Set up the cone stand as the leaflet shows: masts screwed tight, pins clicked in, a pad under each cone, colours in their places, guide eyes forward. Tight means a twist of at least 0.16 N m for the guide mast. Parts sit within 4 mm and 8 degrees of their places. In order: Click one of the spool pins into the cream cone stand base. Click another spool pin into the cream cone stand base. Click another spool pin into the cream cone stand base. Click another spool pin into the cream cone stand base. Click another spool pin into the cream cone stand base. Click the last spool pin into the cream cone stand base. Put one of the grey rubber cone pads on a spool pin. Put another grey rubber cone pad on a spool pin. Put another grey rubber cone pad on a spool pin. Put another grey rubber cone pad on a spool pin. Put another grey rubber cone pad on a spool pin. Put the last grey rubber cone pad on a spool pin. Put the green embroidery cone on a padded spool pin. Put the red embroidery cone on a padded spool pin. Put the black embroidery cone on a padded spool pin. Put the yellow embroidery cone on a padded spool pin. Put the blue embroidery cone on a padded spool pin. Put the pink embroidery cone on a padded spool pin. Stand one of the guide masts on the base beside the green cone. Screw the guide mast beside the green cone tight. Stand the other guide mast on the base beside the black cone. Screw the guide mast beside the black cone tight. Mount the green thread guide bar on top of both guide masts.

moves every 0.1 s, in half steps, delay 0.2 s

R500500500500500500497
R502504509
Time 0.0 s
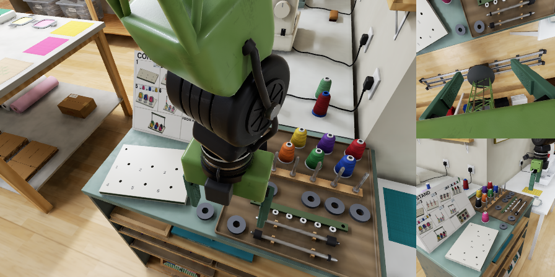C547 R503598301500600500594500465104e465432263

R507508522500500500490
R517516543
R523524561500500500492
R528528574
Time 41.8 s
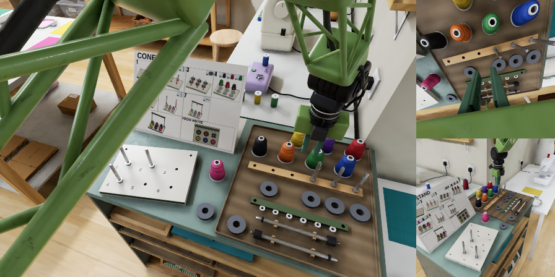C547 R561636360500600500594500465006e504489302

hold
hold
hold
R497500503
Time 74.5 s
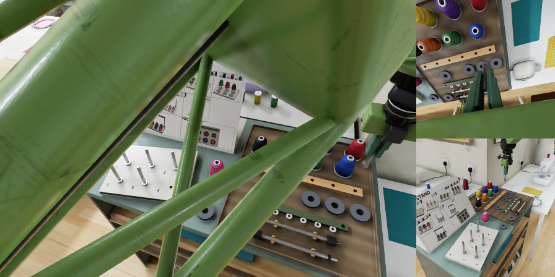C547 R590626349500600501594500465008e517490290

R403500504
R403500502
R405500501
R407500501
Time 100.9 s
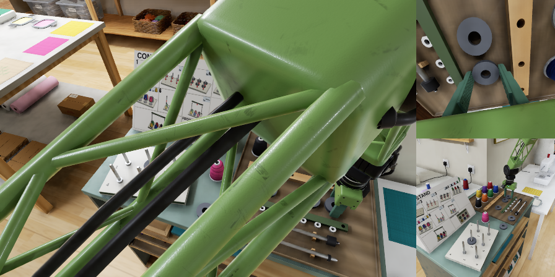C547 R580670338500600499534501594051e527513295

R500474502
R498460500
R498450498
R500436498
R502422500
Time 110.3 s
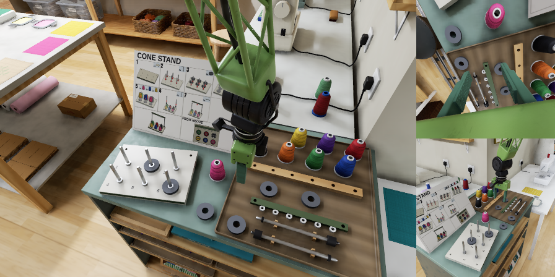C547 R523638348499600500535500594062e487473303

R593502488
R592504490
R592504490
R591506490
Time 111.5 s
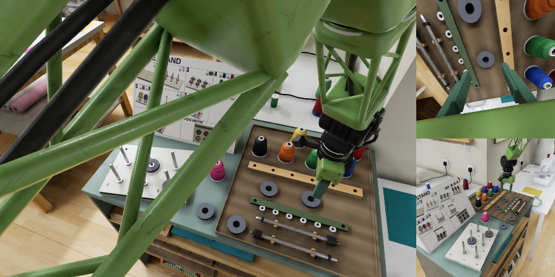C547 R565655343500600500535500594064e516497297

R500560500
R500544500
R500530500
R498514498
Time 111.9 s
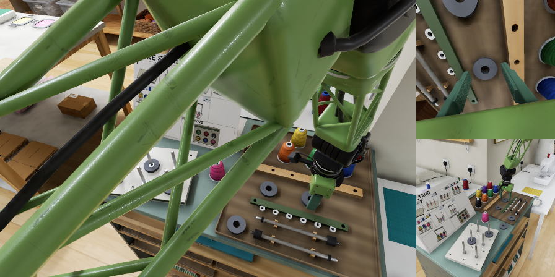C547 R565668343500600500535500594064e519507301

R500504500
hold
R500500500
R500500500500500500495
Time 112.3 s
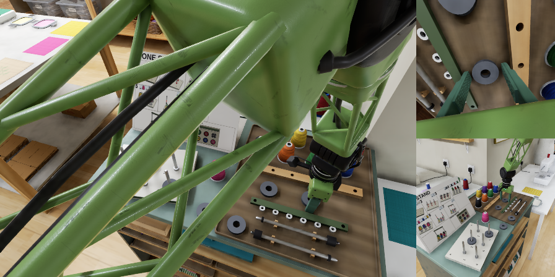C547 R565670343500600500535500594064e520509301

R500500500
R500504502500500500476
hold
hold
hold
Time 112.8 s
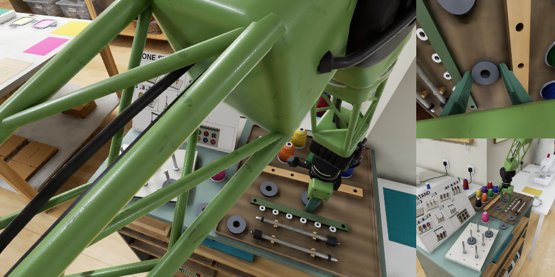C547 R565670343500600500535500594051e520509301

hold
hold
R498484498
R498464498
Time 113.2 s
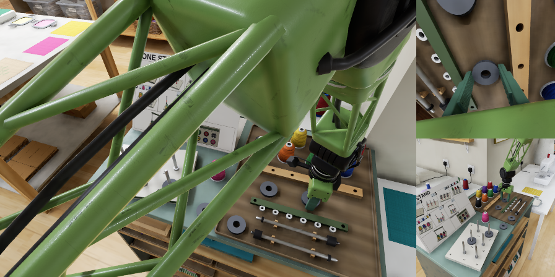C547 R565670343500600500535500594051e520509301

R500436498
R500420500
R493412503
R483416502
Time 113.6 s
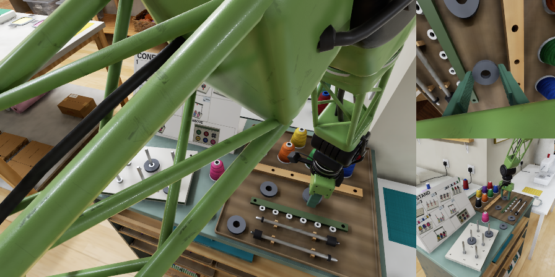C547 R565661343500600501535499594051e516499298

R466430505
R448444504
R429458504
R417466504
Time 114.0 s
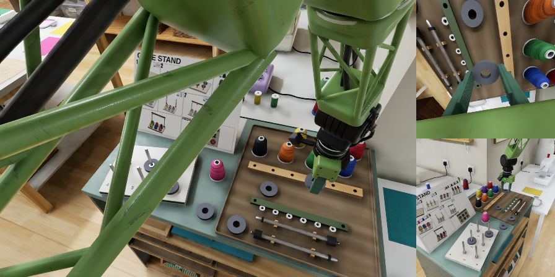C547 R558643344500600501535499594051e509486296

R413472503
R416476501
R432480501
R451484501
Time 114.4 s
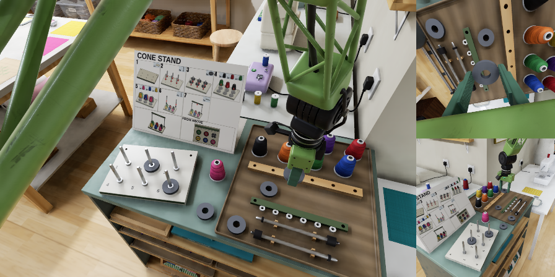C547 R540637344501600501535499594051e497476297

R475492501
R492498500
hold
hold
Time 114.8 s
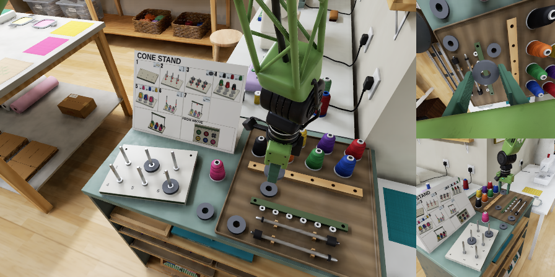C547 R533634344500600501535499594051e493473298

B500500501
B500500511
B500500527
B500500540
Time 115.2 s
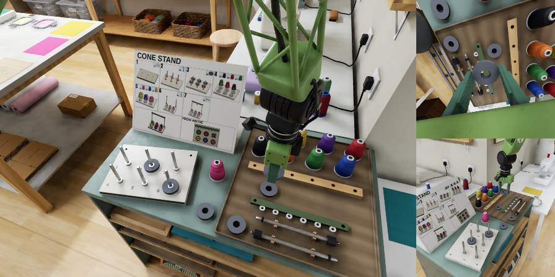C547 R533634345500600501535500594051e492473299

B500500540
B500500526
hold
hold
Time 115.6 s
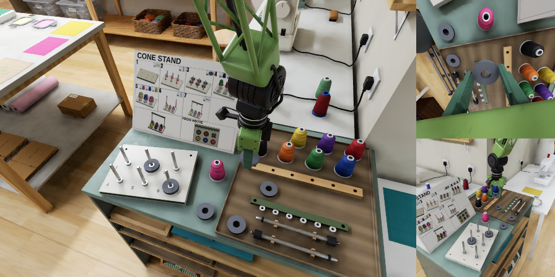C547 R515634359500600500524500597051e479473309

hold
hold
hold
R489500502
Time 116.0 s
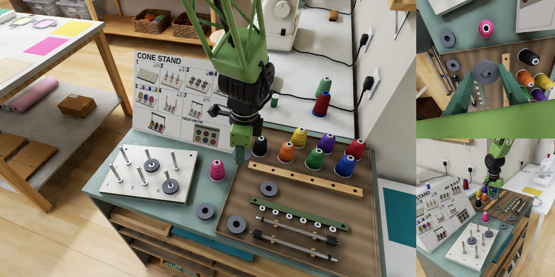C547 R514634359500600501524500597051e480473308

R476500505
R461502508500502500500
R451502509
R436500512500502500500
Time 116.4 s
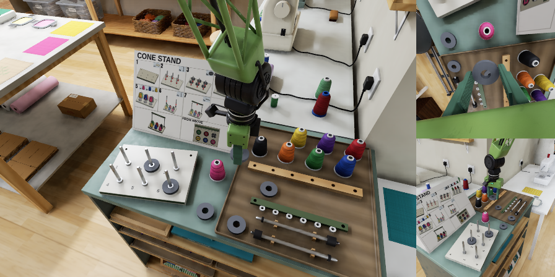C547 R511635360500600501524499597051e477472310

R422496517500502500500
R415496520500504500500
R412498519
R409498520500502502500
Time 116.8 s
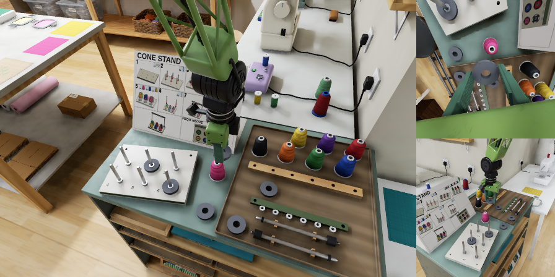C547 R496634363500600501526499597051e467470314

R411496521500502502500
R413498521500504502500
R411500521500504500500
R409500522
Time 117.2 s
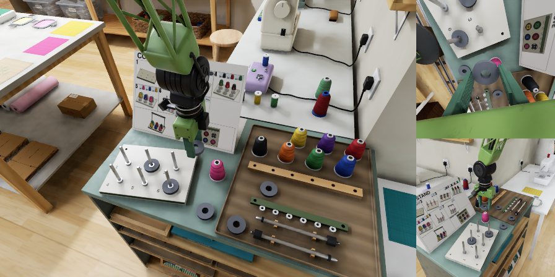C547 R477634367500600500528500596051e454468318

R407500522500502500500
R407500522500504502500
R407500522
R409500522500502500500
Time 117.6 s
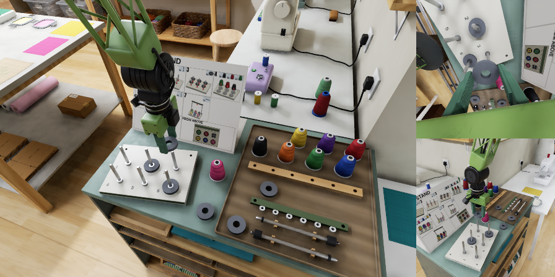C547 R455634372500600500531500595051e440467323

R411498523500504500500
R409498522
R411500521500502502500
R418508518500502502500
